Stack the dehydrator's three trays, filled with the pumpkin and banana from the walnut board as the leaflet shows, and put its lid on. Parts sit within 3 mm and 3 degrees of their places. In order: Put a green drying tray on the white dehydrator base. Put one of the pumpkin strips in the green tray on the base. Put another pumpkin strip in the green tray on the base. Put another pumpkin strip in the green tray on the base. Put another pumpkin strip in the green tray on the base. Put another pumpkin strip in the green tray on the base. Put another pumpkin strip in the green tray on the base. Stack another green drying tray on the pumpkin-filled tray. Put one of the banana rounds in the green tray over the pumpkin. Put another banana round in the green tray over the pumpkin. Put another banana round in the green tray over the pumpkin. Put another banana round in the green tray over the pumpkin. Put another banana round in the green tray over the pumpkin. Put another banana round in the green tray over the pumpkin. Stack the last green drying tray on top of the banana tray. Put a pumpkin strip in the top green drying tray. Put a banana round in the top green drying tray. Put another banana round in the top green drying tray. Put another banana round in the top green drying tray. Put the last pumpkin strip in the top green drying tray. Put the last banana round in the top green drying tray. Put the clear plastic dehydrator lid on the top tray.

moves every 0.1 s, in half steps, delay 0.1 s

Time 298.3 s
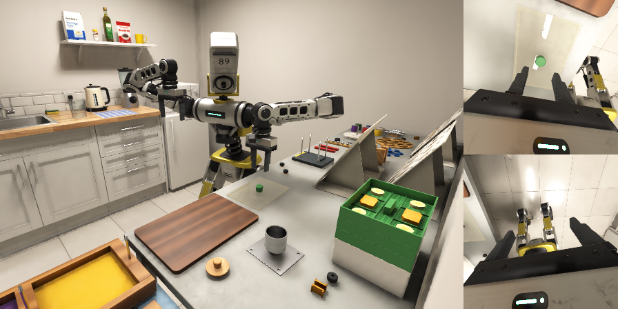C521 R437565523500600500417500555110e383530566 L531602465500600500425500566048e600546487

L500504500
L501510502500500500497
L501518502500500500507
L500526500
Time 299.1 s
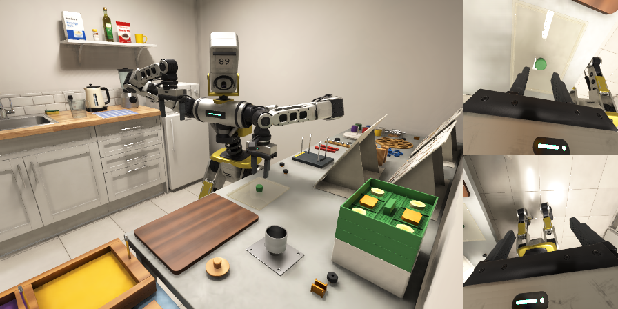C521 R437565523500600500417500555110e383530566 L531611466500600500425500566041e600548486

L501550502
L500534500
L500522500
L500518500
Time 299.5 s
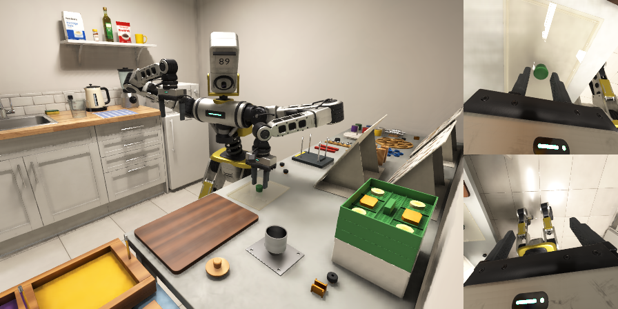C521 R437565523500600500417500555110e383530566 L531621466500600500425500566041e599551484

L500512500
L500510500
L500508500
hold
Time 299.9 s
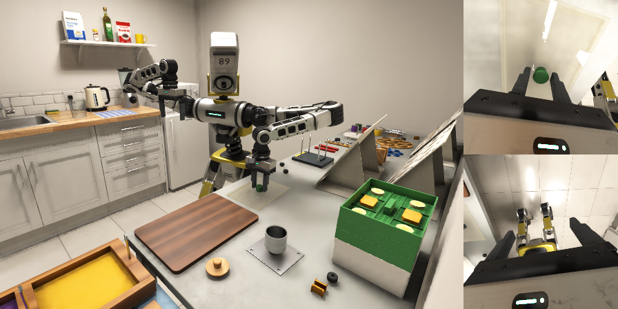C521 R437565523500600500417500555110e383530566 L531624466500600500425500566041e599552483

hold
L500500500500500500460
hold
hold
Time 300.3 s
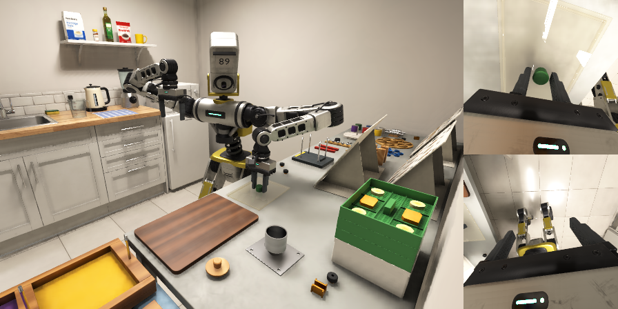C521 R437565523500600500417500555110e383530566 L531624466500600500425500566029e599553483

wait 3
L500498500
L500494500
L500490500
L500484500
L500478500
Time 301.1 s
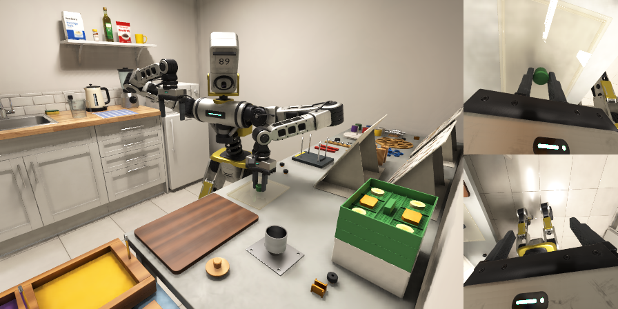C521 R437565523500600500417500555110e383530566 L531623466500600500425500566029e599551484

L500470500
L500462500
L502456499
L503450498
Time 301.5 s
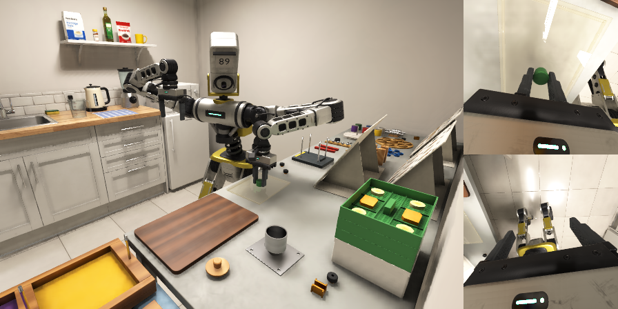C521 R437565523500600500417500555110e383530566 L531616466500600500425500566029e600548486

L504446495
L505450494
L505458494
L504468495
